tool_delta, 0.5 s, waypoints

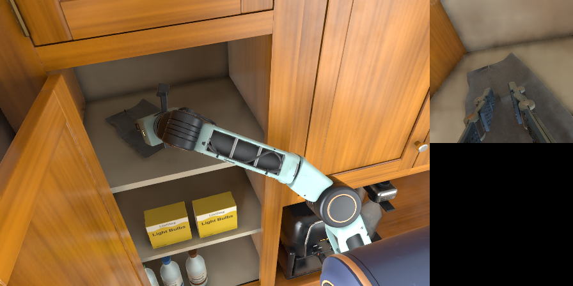R -220 488 692, -47 44 76, 86 2 52, 28. Camera 2070, -5 64 77, 100 7 0

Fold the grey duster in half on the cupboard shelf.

R491501505500500500500
